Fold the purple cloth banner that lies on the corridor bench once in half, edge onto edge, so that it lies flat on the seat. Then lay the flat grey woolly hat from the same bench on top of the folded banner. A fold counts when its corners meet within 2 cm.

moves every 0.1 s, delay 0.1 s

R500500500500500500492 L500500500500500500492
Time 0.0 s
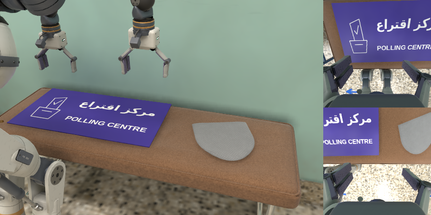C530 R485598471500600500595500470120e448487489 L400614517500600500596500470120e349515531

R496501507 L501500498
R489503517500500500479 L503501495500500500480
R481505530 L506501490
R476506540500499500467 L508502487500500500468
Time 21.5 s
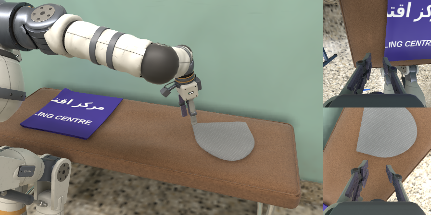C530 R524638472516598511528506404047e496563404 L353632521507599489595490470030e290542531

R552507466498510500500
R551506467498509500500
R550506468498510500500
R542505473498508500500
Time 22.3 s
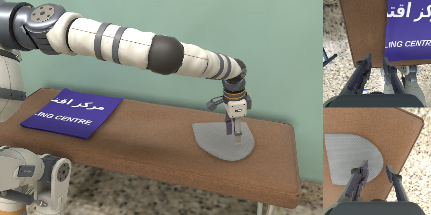C530 R557643451514599505506504400047e499560411 L353632521507599489595490470030e290542531

hold
hold
hold
R498514502
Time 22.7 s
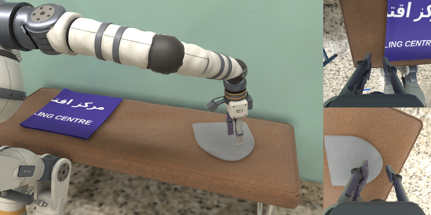C530 R558643451515599505506504400047e499560411 L353632521507599489595490470030e290542531

R496529504501500500500
R496536505
R497531504501500501500
R499524502
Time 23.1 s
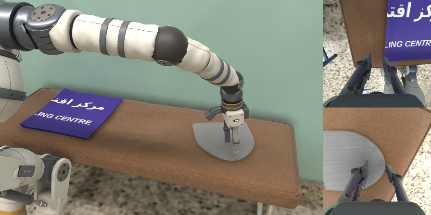C530 R556653453515599505506505400047e502557417 L353632521507599489595490470030e290542531

R501518501501500500500
R501515500
R500512500500500499492
R500508502
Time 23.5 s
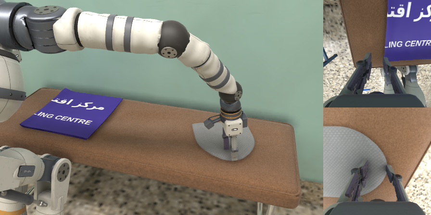C530 R556660453514599506506506400047e503557428 L353632521507599489595490470030e290542531

R500506503500500500490
R499505505
R499505506501500500500
R499505505501500499490
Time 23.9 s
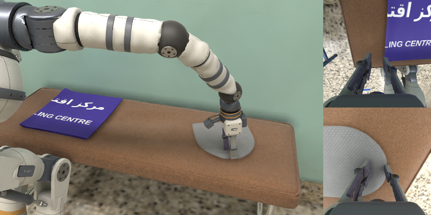C530 R556661455514599508506507400037e503558430 L353632521507599489595490470030e290542531

R499505506501500499490
R499506505500500500490
R499506507500500500490
R499506507500499500490
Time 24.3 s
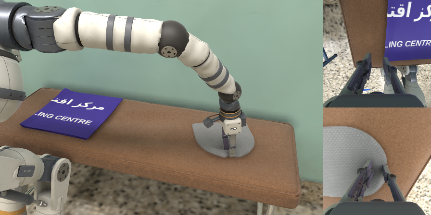C530 R556661457514599509506508401027e504558431 L353632521507599489595490470030e290542531

R499505508
R499505507500500500500
R499505504499500499490
R499505503500500499490
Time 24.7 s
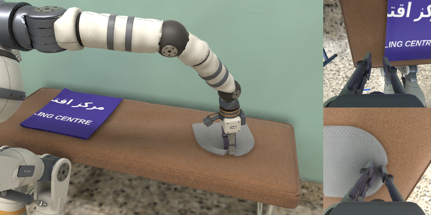C530 R556661458514599508506507400018e504558433 L353632521507599489595490470030e290542531

R499505502500500500490
hold
R499505501500500500490
R499506501500500499494
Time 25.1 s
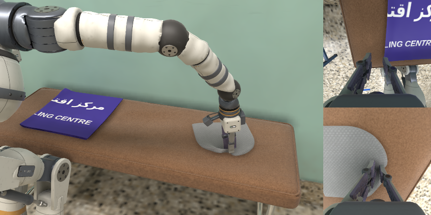C530 R556661459514599508506507400011e504558433 L353632521507599489595490470030e290542531

R499506501500500499494
R499506501500500500494
hold
R499506501500501500495
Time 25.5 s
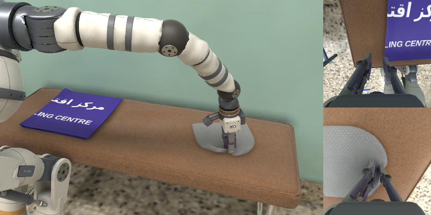C530 R556660458514599509507508401006e504558433 L353632521507599489595490470030e290542531

hold
hold
R499497502
R499486503500500500490
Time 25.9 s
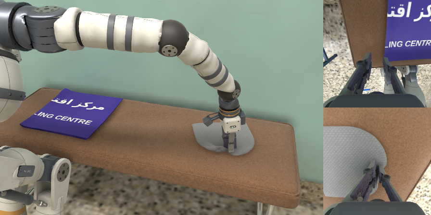C530 R556660459514599509506508400005e504558433 L353632521507599489595490470030e290542531

R499472504
R497460504500500502500e495497461
R495452508e491512453
R494446509e491516459
